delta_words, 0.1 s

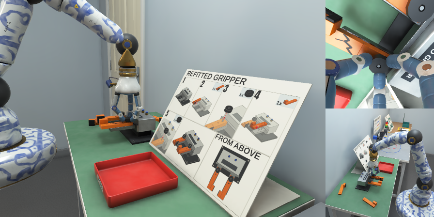R -120 224 747, 0 100 -1, 88 0 48, 21, tips 0 -20 146, 14 10 145, -15 9 145. Base. Camera 1165, 1 24 97, 100 -2 0

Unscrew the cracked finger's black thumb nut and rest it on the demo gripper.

R left 1 up 1 away 1 ccw 29 close 15t500509496i492489495m511493494 B500500500
